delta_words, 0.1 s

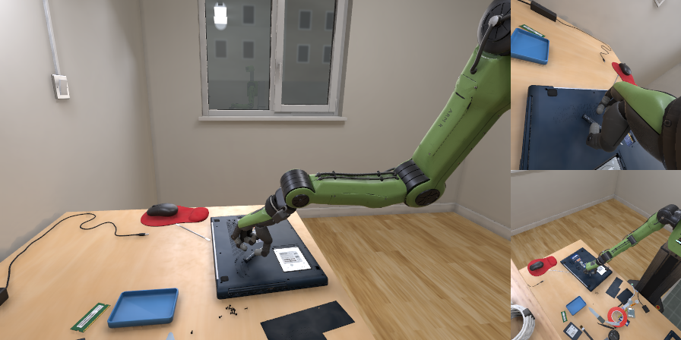R -6 397 615, -1 100 1, -87 -2 50, 11, tips 17 29 107, 18 66 108, 7 43 74, -10 40 66. Camera 1181, 0 27 96, 100 -1 0

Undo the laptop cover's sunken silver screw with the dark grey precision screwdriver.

R right 1 down 11 ccw 1 open 1t500500500i499500500m500500500r500500500
